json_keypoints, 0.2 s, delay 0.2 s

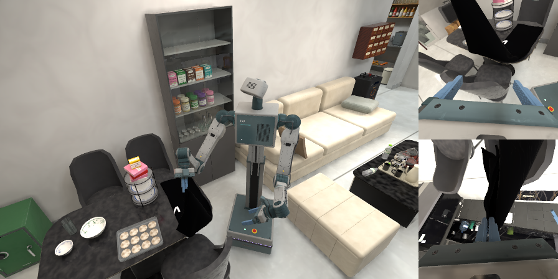R 708 -320 1285, 70 23 -68, -53 80 -28, 3. L 665 27 1099, 1 -83 -56, -94 19 -29, 110. Camera 1448 114 2162, -79 -28 -55, -28 96 -8
{"right": {"points": [623.4, -347.5, 1366.6, 713.5, -329.5, 1288.6, 701.5, -311.5, 1282.2]}, "left": {"points": [664.4, 126.2, 1167.0, 604.0, 39.4, 1080.7, 726.0, 14.7, 1118.1]}}

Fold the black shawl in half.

{"right": {"points": [598.6, -357.9, 1388.8, 691.1, -338.0, 1314.2, 680.6, -321.4, 1308.4]}, "left": {"points": [664.3, 126.7, 1167.0, 603.9, 39.9, 1080.7, 725.9, 15.2, 1118.2]}}
